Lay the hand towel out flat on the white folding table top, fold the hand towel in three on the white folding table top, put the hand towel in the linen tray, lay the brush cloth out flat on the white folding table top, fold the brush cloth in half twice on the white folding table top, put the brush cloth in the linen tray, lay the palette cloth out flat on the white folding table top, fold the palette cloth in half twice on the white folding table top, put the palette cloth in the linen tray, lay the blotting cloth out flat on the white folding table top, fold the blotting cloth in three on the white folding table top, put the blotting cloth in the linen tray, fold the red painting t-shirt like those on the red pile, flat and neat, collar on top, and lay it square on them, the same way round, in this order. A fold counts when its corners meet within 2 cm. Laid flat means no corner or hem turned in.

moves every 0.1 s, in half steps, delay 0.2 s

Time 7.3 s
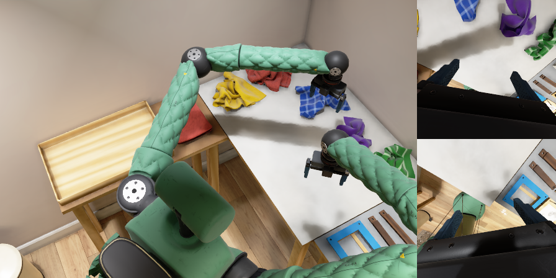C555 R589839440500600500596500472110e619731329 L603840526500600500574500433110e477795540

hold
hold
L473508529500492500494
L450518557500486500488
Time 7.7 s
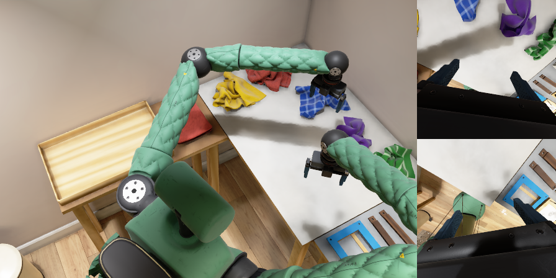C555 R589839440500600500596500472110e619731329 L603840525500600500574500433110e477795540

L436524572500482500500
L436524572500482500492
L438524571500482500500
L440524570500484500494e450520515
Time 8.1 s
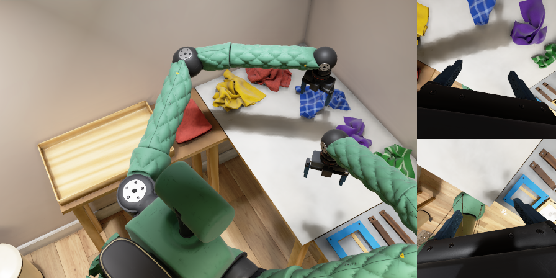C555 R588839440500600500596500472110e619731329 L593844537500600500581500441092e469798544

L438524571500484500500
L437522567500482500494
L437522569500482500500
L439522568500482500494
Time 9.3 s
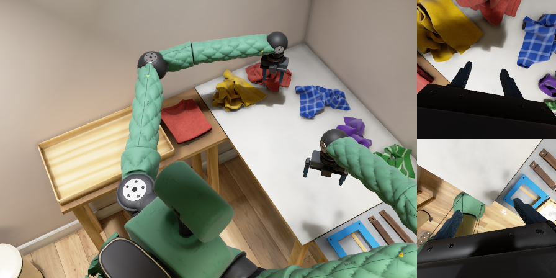C555 R588839440500600500596500472110e619731329 L557865580501600500597499475053e434810551

L454564554502484499500
L458558548502486499500
L475536528
L490510509501496502500
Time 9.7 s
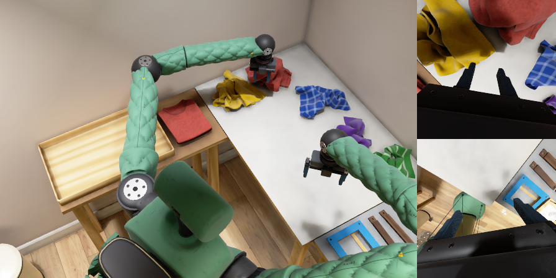C555 R588839440500600500596500472110e619731329 L547879592501600500599499486046e427815551

hold
hold
hold
hold
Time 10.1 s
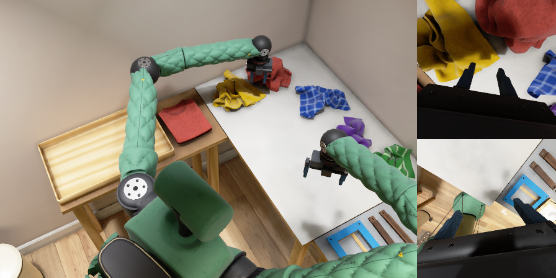C555 R588839440500600500596500472110e619731329 L545882595500600500599500489046e426817552

L499496496
L500494494
hold
hold
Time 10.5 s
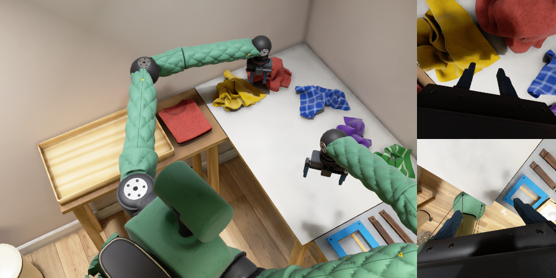C555 R588839440500600500596500472110e619731329 L545882595500600500599500489046e426817551

hold
hold
L503520495500500500503
L503542491502498499497
L505554488502496499500
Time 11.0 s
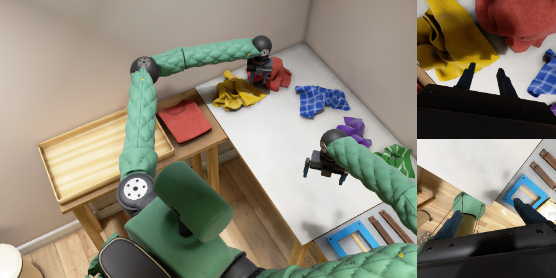C555 R588839440500600500596500472110e619731329 L545882594500600500599500489046e426817551

L507554489499496498493
L509556489
L508550491500498500500
L504530493
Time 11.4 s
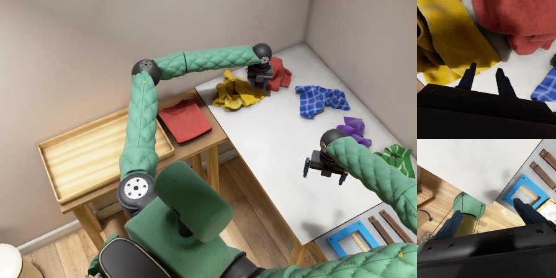C555 R588839440500600500596500472110e619731329 L546893593501600500600499491042e426822552

hold
hold
hold
hold
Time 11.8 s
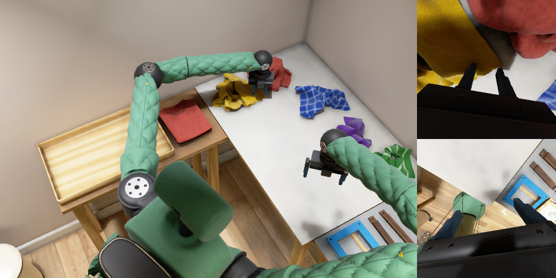C555 R588839440500600500596500472110e619731329 L547900592501600500600499492042e428825552

L500500500
L498506499
L498508499
L497508497e515502500
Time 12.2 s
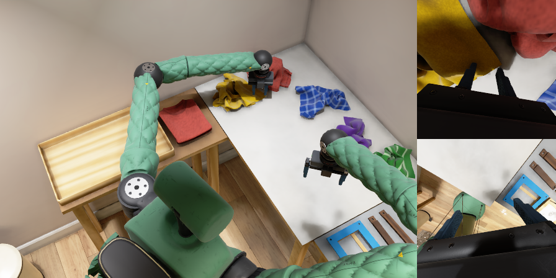C555 R588839440500600500596500472110e619731329 L547900592501600500600499492042e428825552

L497506497
L499504496
L499508498
L499506498
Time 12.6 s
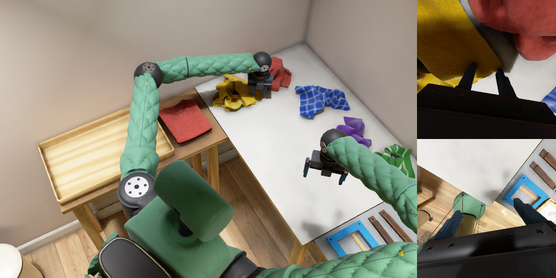C555 R588839440500600500596500472110e619730329 L547903592501600500600499492042e428825552

L498506499502498499500
L497506497
L499508496
L499496498
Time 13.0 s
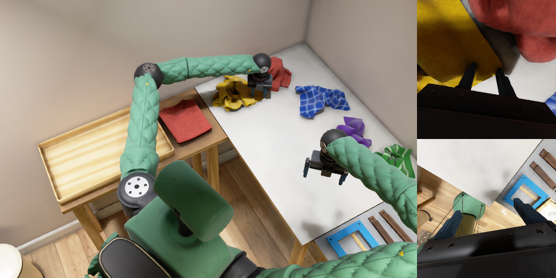C555 R588839440500600500596500472110e619730329 L546905592501600500600499492042e428826552

hold
hold
hold
hold
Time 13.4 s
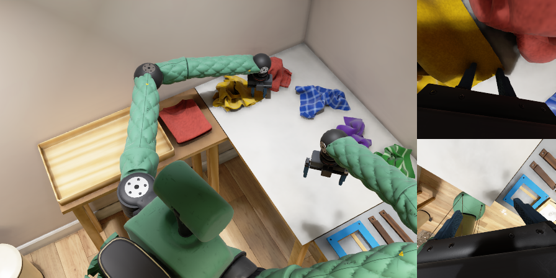C555 R588839440500600500596500472110e619730330 L546905592501600501600499493042e428826552

hold
L501498498
hold
L501500498
hold
L499500498500500500493
hold
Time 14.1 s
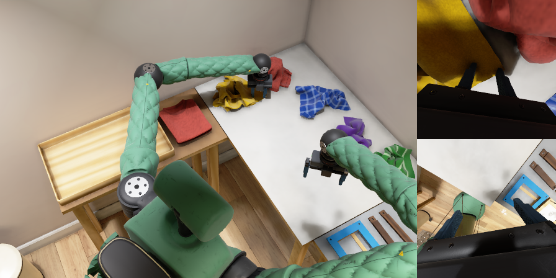C555 R588839440500600500596500472110e619730329 L546905592501600501600499493043e428826552

L501502496
hold
L501500498499502498493
hold
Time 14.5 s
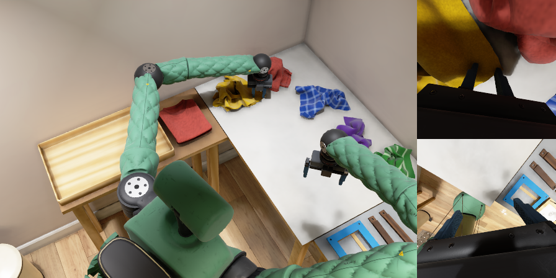C555 R588839440500600500596500472110e619730329 L546905592500600500600500493036e428826552

L501502498500500500494
hold
L501500498501500498494
L501502496501500498500
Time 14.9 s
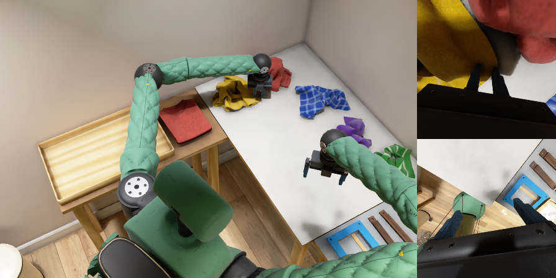C555 R588839440500600500596500472110e619730329 L546905592500600500600500492024e428826552

L499502496500500500493
L501500498500500500500
L501502498499500498496
hold
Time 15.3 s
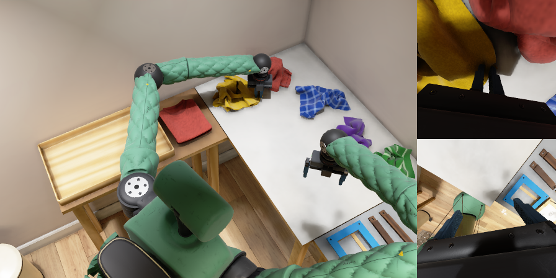C555 R588839440500600500596500472110e619730330 L546905592500600500600500492011e428826552

hold
L499500496502500499500
hold
L501502498
hold
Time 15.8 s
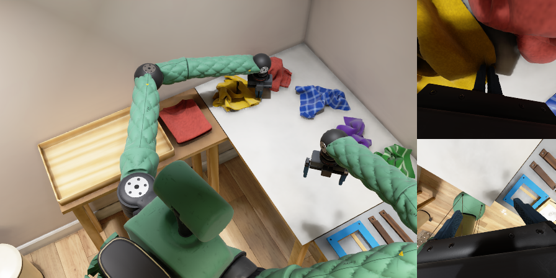C555 R588839440500600500596500472110e619730329 L546905592501600500600499492006e428826552

hold
hold
hold
hold
hold
hold
hold
hold
hold
L499500496
hold
hold
L499502496
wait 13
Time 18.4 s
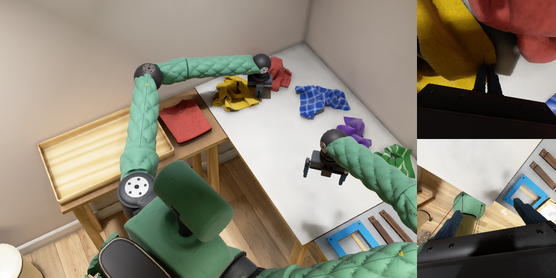C555 R588839440500600500596500472110e619730329 L546905592501600501600499492006e428826552

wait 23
R495500506500504500497e511510524 L501488498
R489504514500508500494e516516533 L501474498
R488506516500510500500e517518537 L501464498500500500495
R488504516502510499491e519520534 L501460498
R485504519502510501500e525528541 L504456499
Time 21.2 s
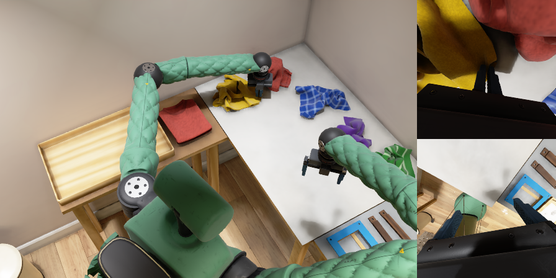C555 R587840442500600499595500469110e620731332 L547902592501600501600499492006e428826552

R480508525502510501500e531536549 L506456498
R474512537500512500500e536546564 L512450498500496500500
R468516545500514500500e538554576 L520442498500492500500
R501498496500500500487e503504510 L499500498500500500500
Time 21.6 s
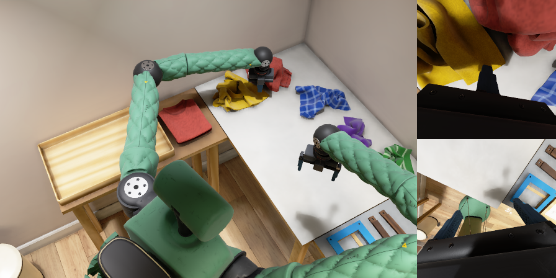C555 R583842448500600500592500461101e624736337 L548894592501600501600499493000e428822552

R517488472
hold
hold
hold
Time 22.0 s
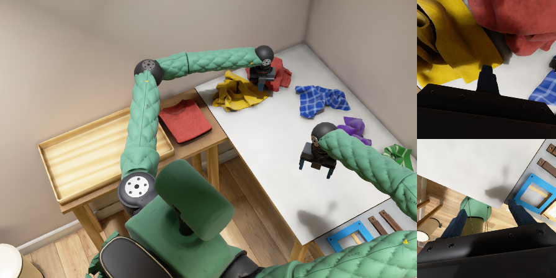C555 R583842449500600500592500460088e625737340 L548893592501600501600499493000e428821552

L501502504500514500515
L500502506500528500530
L500500506500536500500
L499498504501536502523
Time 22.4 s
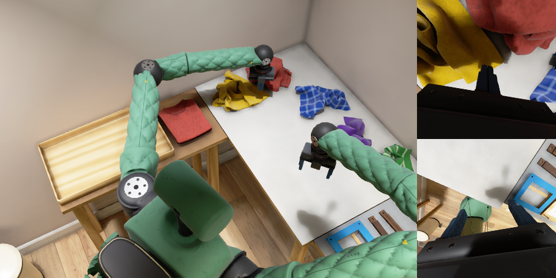C555 R583842449500600500592500460088e625737340 L548893593501600500599499487012e428821552

L500498506501534502500
L498500509500534500514
L498506509500534500500
L498510509500534500504
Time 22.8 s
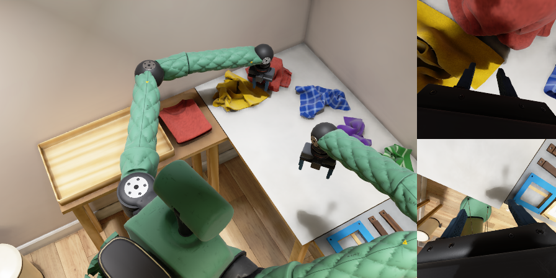C555 R583842449500600500592500460088e625737340 L548894595500600500592500462056e429822552

L500516506500534500500
L500522508500534500504
L500530508500534500500
L498530509502532499500
